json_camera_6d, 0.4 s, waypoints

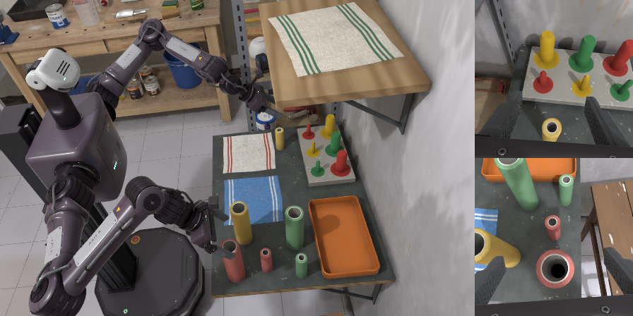R -29 212 1020, 64 46 61, 15 71 -69, 110. L 150 -186 1403, 84 34 43, 6 72 -69, 69. Base. Camera 1114, -12 -68 -72
{"right": {"position": [-0.029, 0.212, 1.020], "rotation": [0.750, -0.534, -0.389, 0.150, 0.711, -0.687], "gripper": 0.110}, "left": {"position": [0.150, -0.186, 1.403], "rotation": [0.546, -0.601, -0.584, 0.064, 0.724, -0.686], "gripper": 0.069}, "base": [0.000, 0.000, 0.000]}

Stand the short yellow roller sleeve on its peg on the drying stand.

{"right": {"position": [-0.022, 0.227, 1.038], "rotation": [0.750, -0.534, -0.389, 0.150, 0.711, -0.688], "gripper": 0.096}, "left": {"position": [0.159, -0.163, 1.429], "rotation": [0.654, -0.552, -0.518, 0.064, 0.722, -0.688], "gripper": 0.069}, "base": [0.000, 0.000, 0.000]}
